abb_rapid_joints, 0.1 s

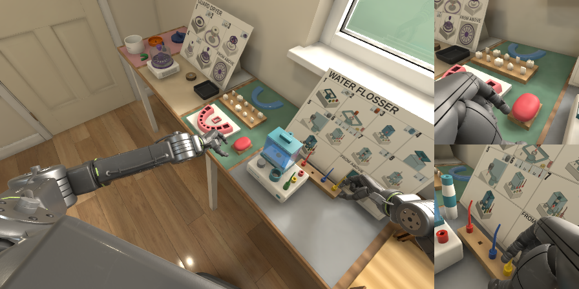R joints 16 51 -35 100 54 -38 39, 511 -217 97, 1 51 -86, 100 -2 -1, 13, tips 13 22 104, 13 58 105, 6 36 62, -8 34 55, -18 33 49. L joints 19 47 -47 108 15 -41 95, 520 155 110, 23 -60 -77, -93 -36 1, 24, tips 13 -14 104, 13 -64 105, 5 -37 62, -8 -34 56, -18 -33 50. Torso joints 804. Base. Camera 121 27 684, 56 22 -80, 37 -93 0
T_ROB_R: MoveAbsJ [15.6,50.7,-34.7,100.1,54.5,-38.3,39.1], vmax, fine, tool0;
T_ROB_R: g_MoveTo 12.6;
T_ROB_R: Set_thumb [12.8,21.8,104.4];
T_ROB_R: Set_index [12.6,57.6,105.2];
T_ROB_R: Set_middle [5.5,36.5,62.1];
T_ROB_R: Set_ring [-8.1,34.0,55.4];
T_ROB_R: Set_little [-18.0,32.7,49.5];
T_ROB_L: MoveAbsJ [19.4,47.5,-46.7,108.3,15.4,-41.4,94.6], vmax, fine, tool0;
T_ROB_L: g_MoveTo 24.0;
T_ROB_L: Set_thumb [13.0,-13.9,104.3];
T_ROB_L: Set_index [12.5,-64.3,105.3];
T_ROB_L: Set_middle [5.4,-36.8,61.9];
T_ROB_L: Set_ring [-8.1,-33.7,55.5];
T_ROB_L: Set_little [-17.5,-33.1,49.7];
Set_torso [804.1];
Set_base [0.0,0.0,0.0];

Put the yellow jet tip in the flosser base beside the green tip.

T_ROB_R: MoveAbsJ [16.5,48.0,-34.6,89.1,63.6,-30.7,32.5], vmax, fine, tool0;
T_ROB_R: g_MoveTo 13.3;
T_ROB_R: Set_thumb [12.9,21.6,104.4];
T_ROB_R: Set_index [12.5,57.4,105.5];
T_ROB_R: Set_middle [5.5,36.6,62.7];
T_ROB_R: Set_ring [-8.1,34.1,54.9];
T_ROB_R: Set_little [-17.8,32.8,49.6];
T_ROB_L: MoveAbsJ [19.4,47.4,-46.8,108.2,15.4,-41.4,94.6], vmax, fine, tool0;
T_ROB_L: g_MoveTo 24.1;
T_ROB_L: Set_thumb [13.2,-14.2,104.3];
T_ROB_L: Set_middle [5.5,-37.0,61.2];
T_ROB_L: Set_ring [-8.1,-33.8,55.2];
T_ROB_L: Set_little [-17.3,-33.1,49.8];
Set_base [0.0,0.1,0.0];
